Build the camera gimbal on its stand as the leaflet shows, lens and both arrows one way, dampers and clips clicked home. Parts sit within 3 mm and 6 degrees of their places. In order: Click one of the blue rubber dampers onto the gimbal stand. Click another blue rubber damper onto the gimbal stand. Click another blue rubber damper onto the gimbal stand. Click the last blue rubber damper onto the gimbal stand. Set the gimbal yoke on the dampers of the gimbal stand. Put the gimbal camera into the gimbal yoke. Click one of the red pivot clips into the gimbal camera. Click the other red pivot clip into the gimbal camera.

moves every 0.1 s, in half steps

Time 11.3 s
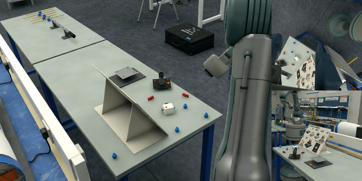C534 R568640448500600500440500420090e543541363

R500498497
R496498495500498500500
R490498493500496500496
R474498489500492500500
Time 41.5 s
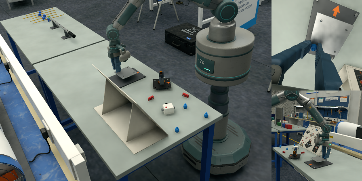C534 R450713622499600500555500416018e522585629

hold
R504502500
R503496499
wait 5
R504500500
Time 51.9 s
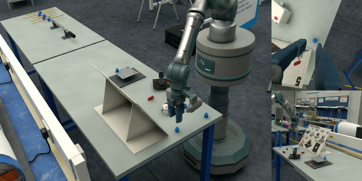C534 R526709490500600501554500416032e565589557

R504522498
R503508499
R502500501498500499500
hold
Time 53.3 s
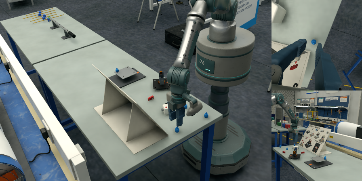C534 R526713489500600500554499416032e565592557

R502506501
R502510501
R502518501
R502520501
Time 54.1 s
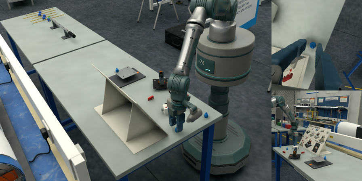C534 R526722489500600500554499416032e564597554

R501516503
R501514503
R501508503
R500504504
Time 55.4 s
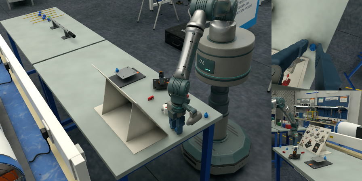C534 R526725489500600500554500416024e563600554

hold
R501496503499500502496
hold
R502496504500500500500
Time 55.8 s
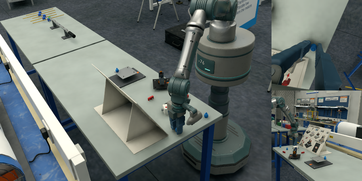C534 R526725489500600500554500416019e564600554

R501496503
R501496503500500500490
hold
hold
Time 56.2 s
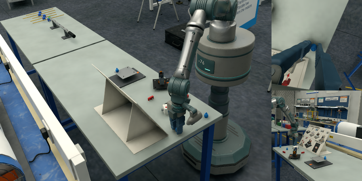C534 R526725489500600500554500416018e564600554

hold
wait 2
R501488503
R501478503
R500458504
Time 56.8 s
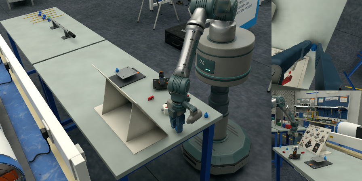C534 R526722489500600500554500416018e564598554

R500442504
R501418503
R500404507
R491404521
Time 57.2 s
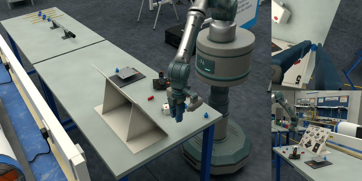C534 R526704490499600499554500416018e566587558

R482414539499500497500
R470434557
R459456574
R453478584
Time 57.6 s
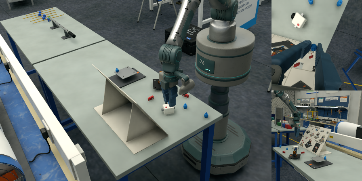C534 R518692503501600499554498416018e564575568

R449490589
R449496589
R452496588500500500500
R453494586
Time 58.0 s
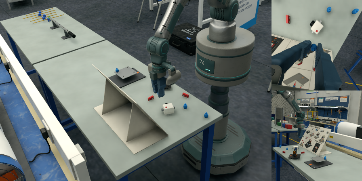C534 R508692522501600498555498416018e559569578

R453494586
R453494586
R454496589
R453494589500500500500
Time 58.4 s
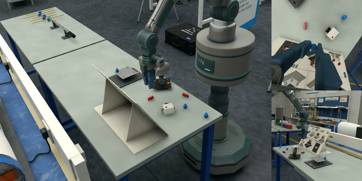C534 R497691541501600498555498416018e554566588

R453494589
R452496588
R452498588
R452496588
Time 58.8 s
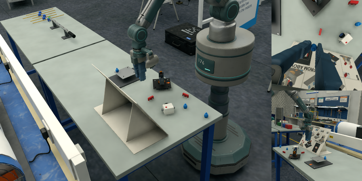C534 R486691560502600498555497416018e548564597

R452496588500500500500
R452496588
R450498587
R450498587
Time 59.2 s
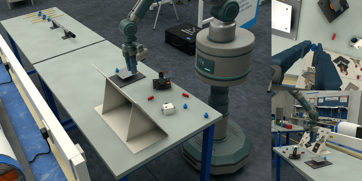C534 R475691579502600497555496416018e542565607

R452498586
R457498587
R456502584500500500500
R457520579
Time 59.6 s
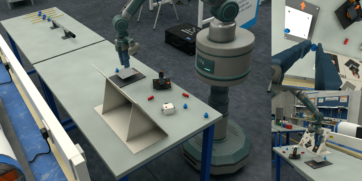C534 R464692597502600496555496416018e537567617

R462538568
R477552545
R493552522
R501538506
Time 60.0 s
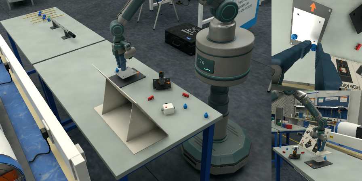C534 R460703606503600497555496416018e530575621

R502522501
hold
hold
R503496499
hold
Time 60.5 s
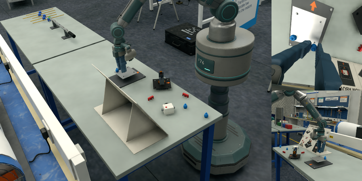C534 R460705606502600497555496416018e528576621

hold
hold
R504496498
R505496496
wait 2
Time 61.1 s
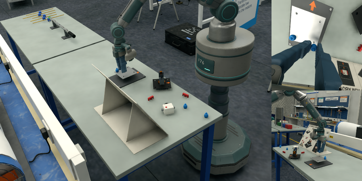C534 R460705606502600497555496416018e529576621

R503498499
hold
R503500499
R503502499
R502506501
R502506501
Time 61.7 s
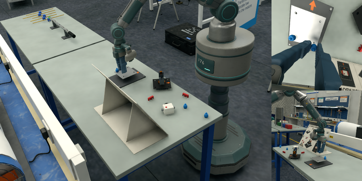C534 R460706606502600497555496416018e528577621

R503506499
R503506499
R503508499
R502506501
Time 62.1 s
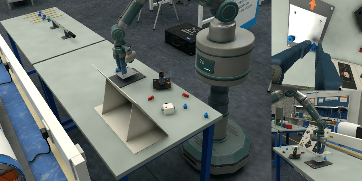C534 R460708606502600497555496416018e527578621

R502506501
R503506499
R503506499
R504506501
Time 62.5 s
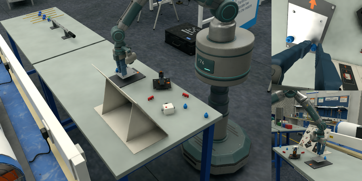C534 R460710606502600497555496416018e526579621

R504504501
R503504499
R503502499
R503502499
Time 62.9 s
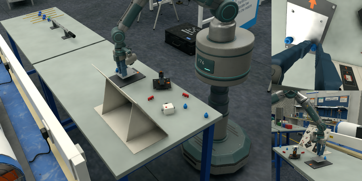C534 R460712606502600497555496416018e526580621

hold
R503500499
R503502499
R503502499
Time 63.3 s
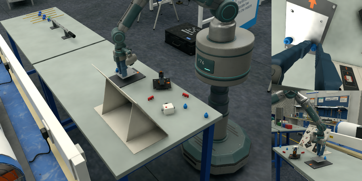C534 R460712606502600497555496416018e526581621

R503502499
hold
R503504499
hold
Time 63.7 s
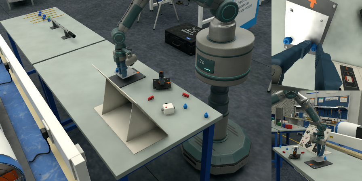C534 R460713606502600497555496416018e525581621

R503496499
R503496502
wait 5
R504502501
R504504501
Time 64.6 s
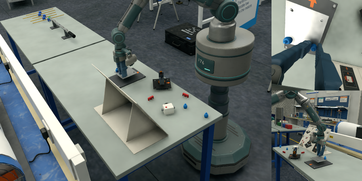C534 R460713606502600497555496416018e525581621

R504508501
hold
R503510502
hold
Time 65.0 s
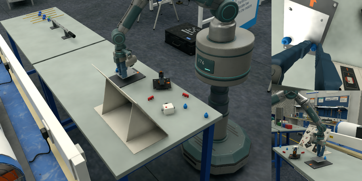C534 R460714606502600497555496416018e525582621

R505506503
hold
R505508503
R505510503
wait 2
R503502502
R505504503
hold
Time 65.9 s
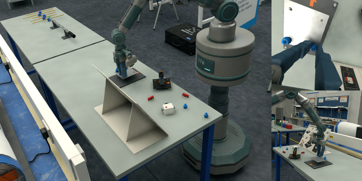C534 R460714606502600497555496416018e525582621

R505502503
R505500503
R505498503
R505496503
hold
hold
hold
hold
R504496501
R504494501
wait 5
R504494501500502500514
R504496501
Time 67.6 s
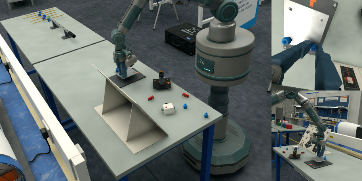C534 R460714606502600497554496416018e525582621

hold
R506494499
R503492499
R504486498
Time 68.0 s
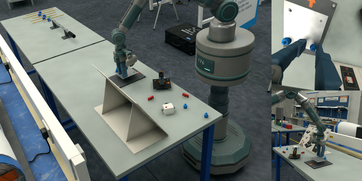C534 R460713606502600497554496416032e525581621

R503476499
R501466498
R502460501
R502456501
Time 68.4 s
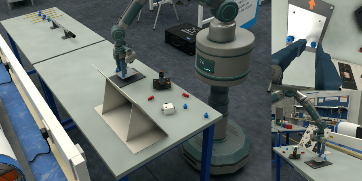C534 R460707606502600497554496416032e528577621

R502472501
R503488499
R503498499
hold
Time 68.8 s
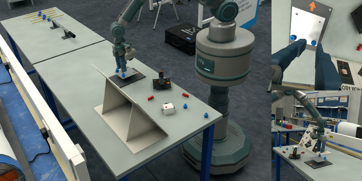C534 R460704606502600497554496416032e529576621

R503496499
R507490497
R509482494
R515466488
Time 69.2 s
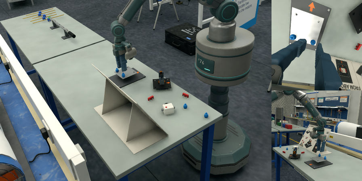C534 R461702605502600497554496416032e530574621

R525454480
R541448467
R558452455
R569464442
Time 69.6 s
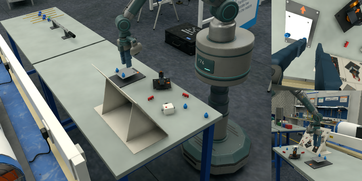C534 R470692597502600497554496416032e538565618

R571480439502500501500
R571490439
R574496438
R574498438
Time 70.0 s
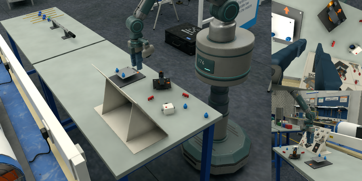C534 R486690583501600498554498416032e547559612

R574496438
R573496438
R573496438500498500500
R573498438
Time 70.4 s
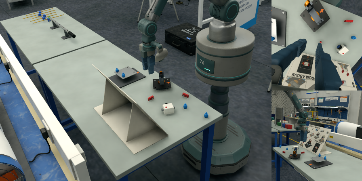C534 R501690570500600498555498416032e555555605

R574498438
R573498440
R571498439
R572496437500500500500
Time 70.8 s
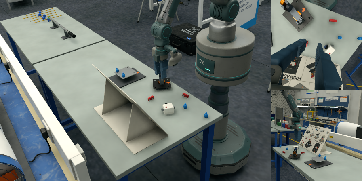C534 R517690556500600499555499416032e563553598

R574498438
R574500441
R573506443
R569520442
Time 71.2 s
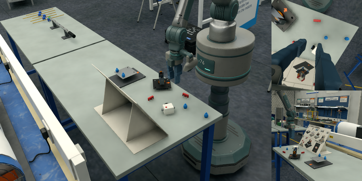C534 R533691542500600499555499416032e571553590

R563536448500500500500
R548558459
R535574472
R519572486
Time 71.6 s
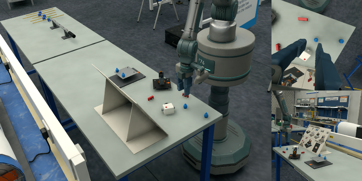C534 R542705534500600500554500416032e572560579

R512558493
R507538500
R504522500
hold
